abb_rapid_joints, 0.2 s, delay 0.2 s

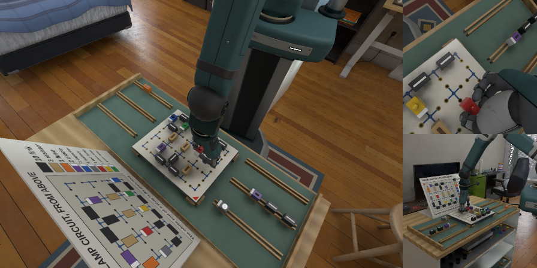R joints 2 47 104 30 -84, 518 -51 96, -10 -59 -80, 12 79 -60, 11, tips 18 50 120, 23 75 99, 5 76 104. Torso joints 716. Base. Camera 785 68 599, -53 -20 -83, -43 90 5
MoveAbsJ [2.5,47.2,103.5,29.6,-83.6], vmax, fine, tool0;
g_MoveTo 11.0;
Set_thumb [17.5,49.6,119.6];
Set_index [23.2,75.0,98.9];
Set_middle [5.1,76.3,103.8];
Set_torso [716.2];
Set_base [0.0,0.0,0.0];

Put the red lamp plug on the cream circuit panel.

MoveAbsJ [2.5,49.9,102.7,27.6,-83.5], vmax, fine, tool0;
g_MoveTo 0.0;
Set_thumb [19.2,56.9,116.1];
Set_index [23.2,74.6,98.9];
Set_middle [5.1,74.7,104.0];
